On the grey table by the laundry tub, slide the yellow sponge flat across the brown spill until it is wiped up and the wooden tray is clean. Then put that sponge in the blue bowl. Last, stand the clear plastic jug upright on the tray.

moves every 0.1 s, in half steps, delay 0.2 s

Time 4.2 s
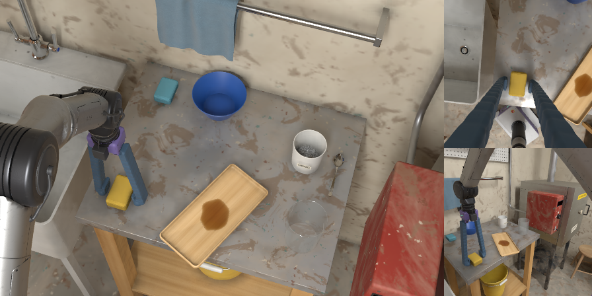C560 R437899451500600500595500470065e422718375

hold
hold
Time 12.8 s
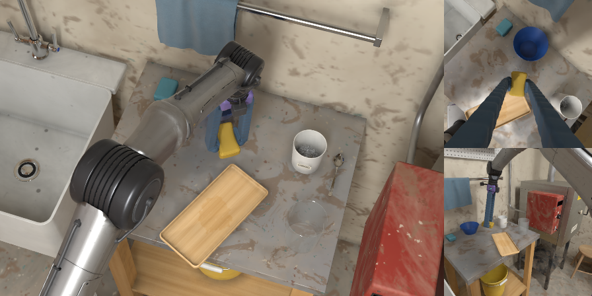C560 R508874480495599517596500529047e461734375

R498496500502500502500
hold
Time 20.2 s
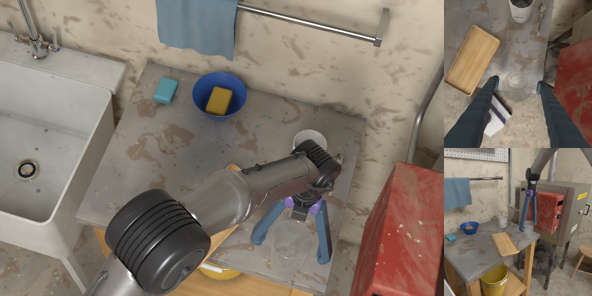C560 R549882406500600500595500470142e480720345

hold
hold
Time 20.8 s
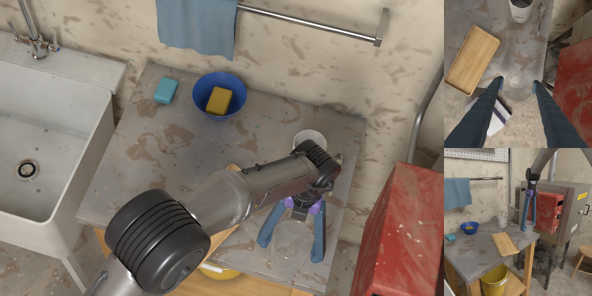C560 R549882406500600500595500470108e480720344

R500498500500500500490
hold
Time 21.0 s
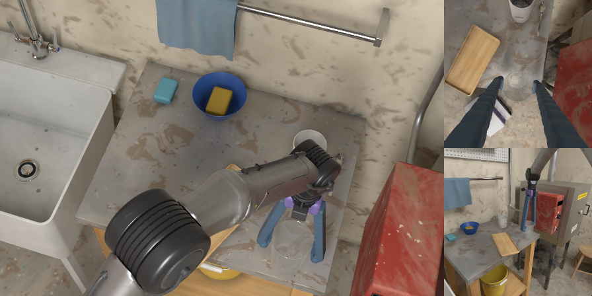C560 R549882406500600500595500470108e480720345

hold
hold
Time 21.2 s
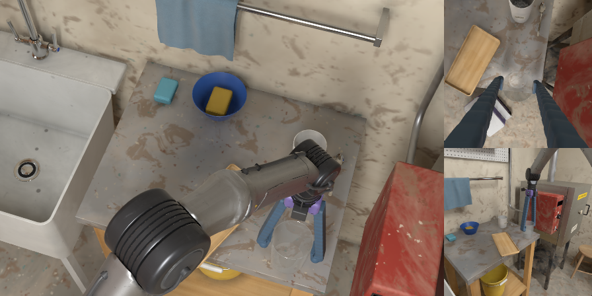C560 R549882406500600500595500470108e480720345

hold
R500482500
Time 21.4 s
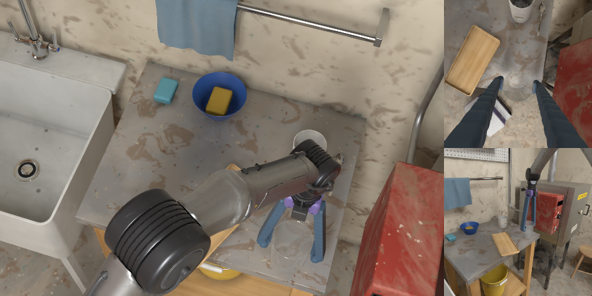C560 R549882406500600500595500470108e480720345

R498464500
R491448506
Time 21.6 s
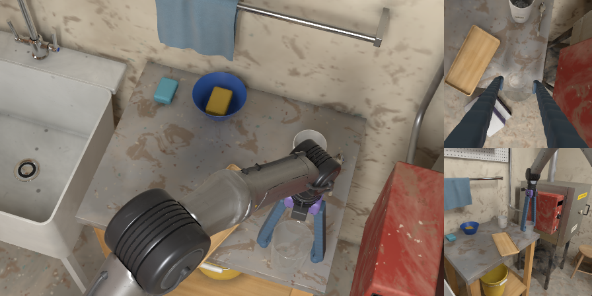C560 R549882406500600500595500470108e480720345

R478444514
R457456529
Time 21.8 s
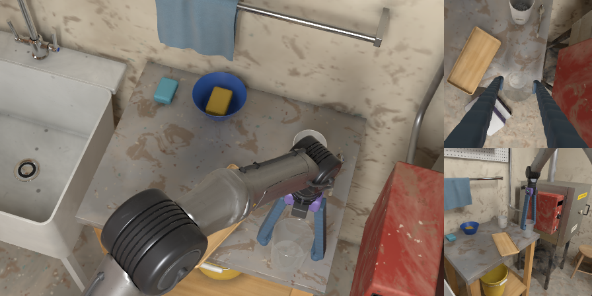C560 R548877406500600500595500470108e479719344

R434476541
R420490550
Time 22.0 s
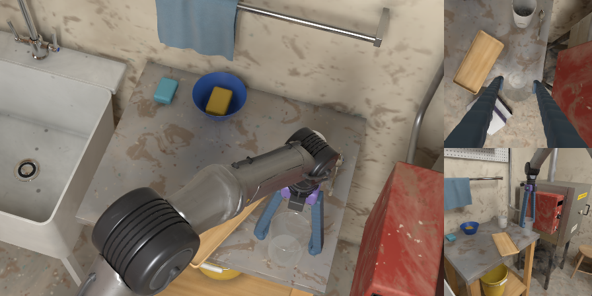C560 R545872409501600501595500470108e476716343

R414494553
R415496555
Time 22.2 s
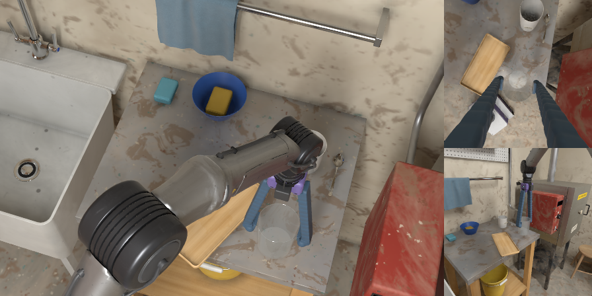C560 R537870414501600500595499470108e472714345

R415498555
R413496555
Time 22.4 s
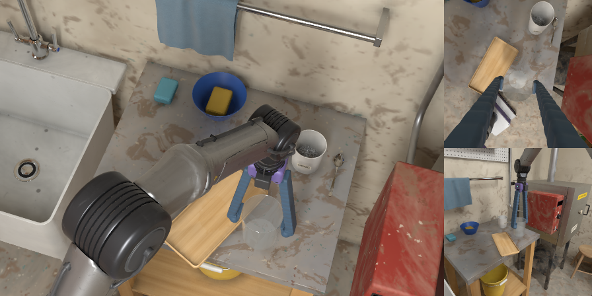C560 R528870420502600500595498470108e466713348

R417496554
R425504547
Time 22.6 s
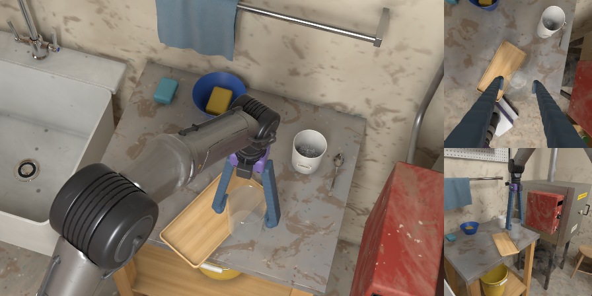C560 R518870426501600499595499470108e461712351

R438514538
R460530524
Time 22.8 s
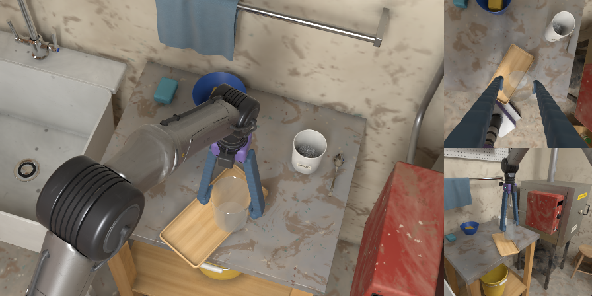C560 R509870432502600499595498470108e456712354

R479540510
R494540503
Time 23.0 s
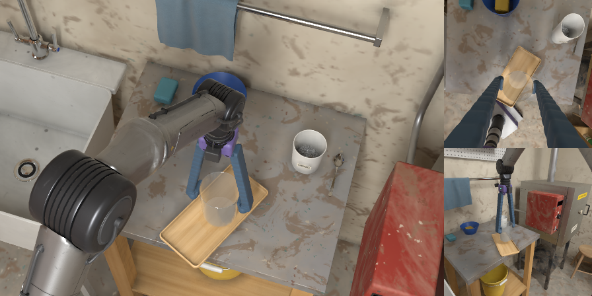C560 R503873436501600499595499470108e453712357

R500526500
R502510500
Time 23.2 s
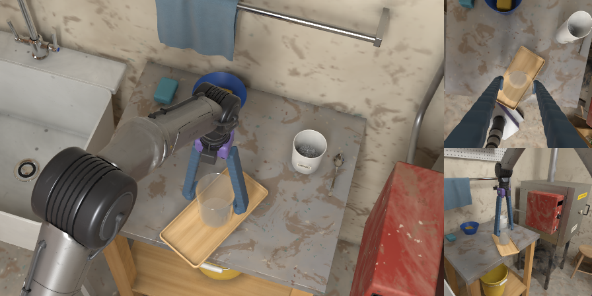C560 R501878436500600499595500470108e453714359

hold
hold
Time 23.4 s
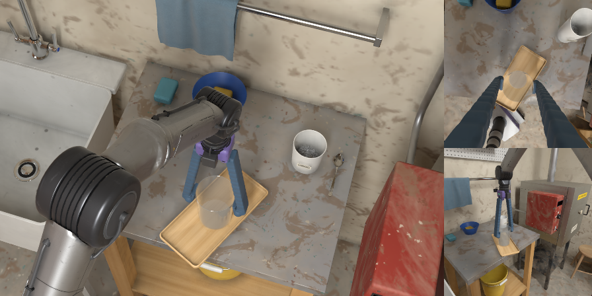C560 R501881437500600500595500470108e454716360

R500500498500500500534
hold
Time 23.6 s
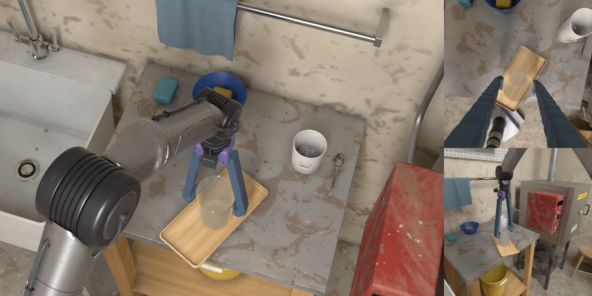C560 R501881437500600500595500470108e454715360

hold
hold
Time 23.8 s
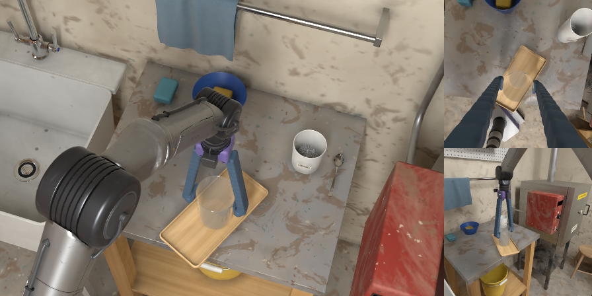C560 R501881436500600500595500470115e454715360

R500492500
R500482500
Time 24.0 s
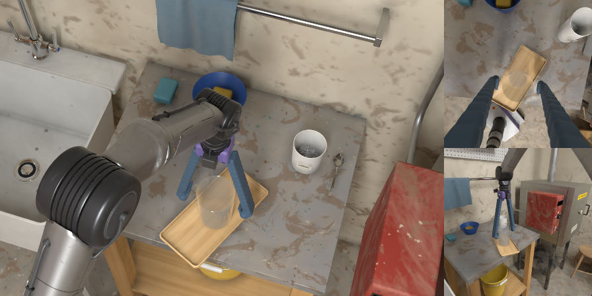C560 R501882436500600500595500470142e454716360

R500470498
R500452498
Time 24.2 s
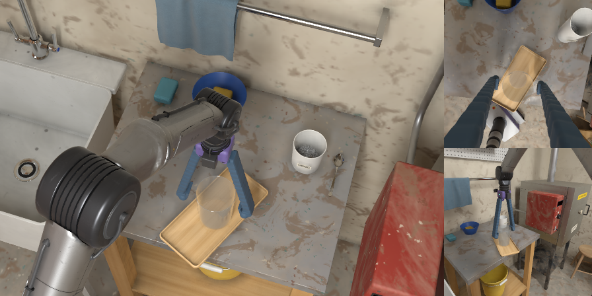C560 R501881437500600500595500470142e454715360

R502434498
R499420492
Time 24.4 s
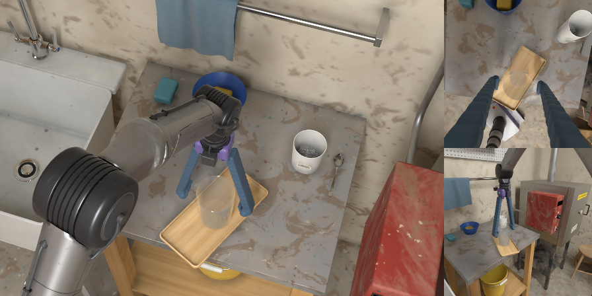C560 R501877436500600500595500470142e454714359

R497414486
R494420479
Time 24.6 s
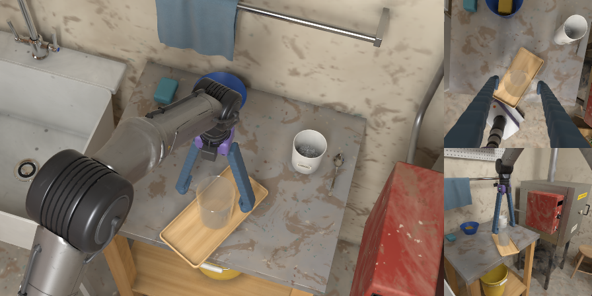C560 R501870436500600501595500470142e452712357

R493434475
R494452479
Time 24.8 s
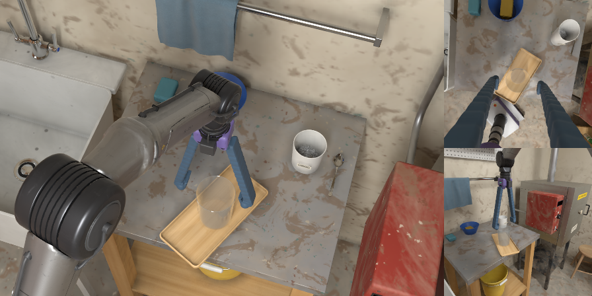C560 R500860434501600501595500470142e450708353

R495466485
R499482492
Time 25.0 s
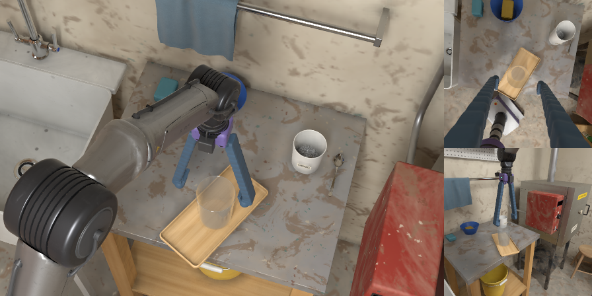C560 R500854432501600501595500470142e448704348

hold
hold
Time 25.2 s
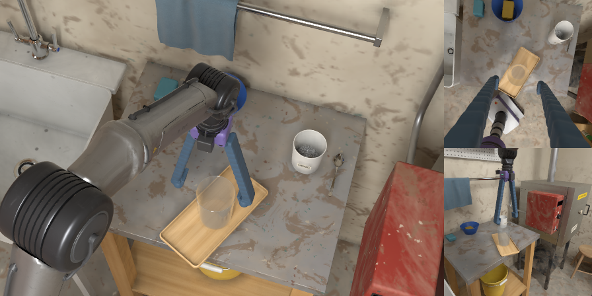C560 R499851430500600501595500470142e447702346

hold
R500496500
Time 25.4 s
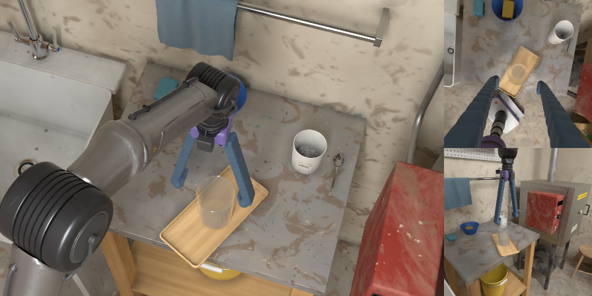C560 R499851430500600500595500470142e447702346

hold
hold
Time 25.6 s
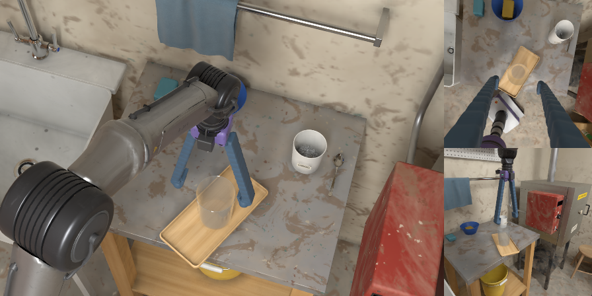C560 R499851430500600500595500470142e447702346

hold
hold
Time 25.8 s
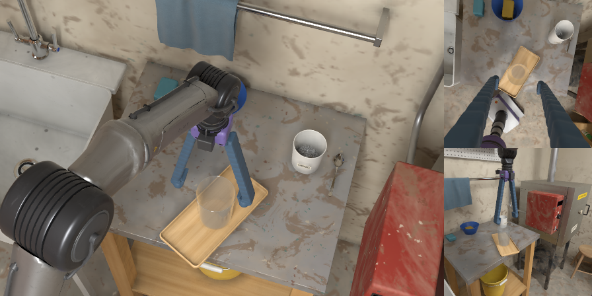C560 R499851430500600500595500470142e447702347

hold
hold
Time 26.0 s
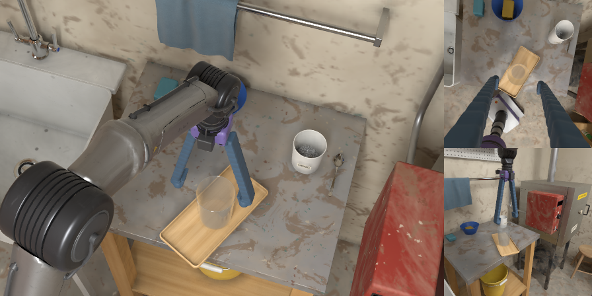C560 R499851430500600500595500470142e447702347

hold
hold
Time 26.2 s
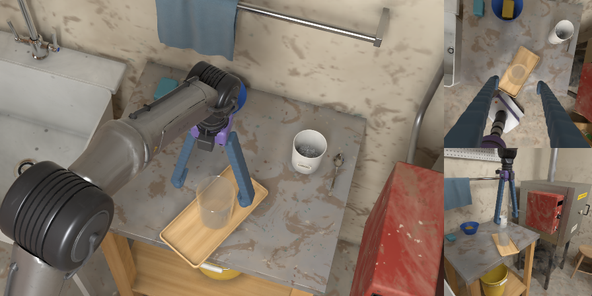C560 R499851430500600500595500470142e447702347

hold
hold
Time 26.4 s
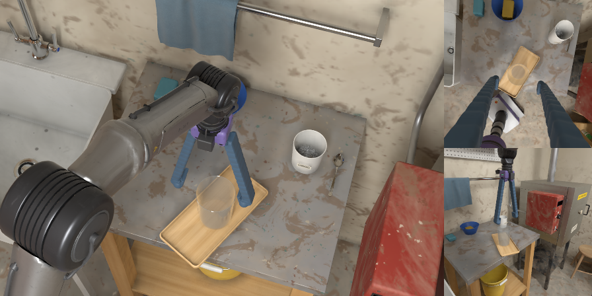C560 R499851430500600500595500470142e447702347

hold
hold
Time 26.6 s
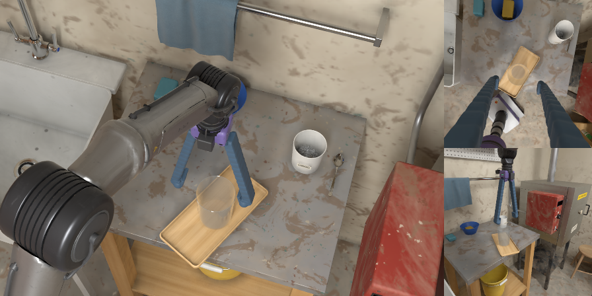C560 R499851430500600500595500470142e447702347

done
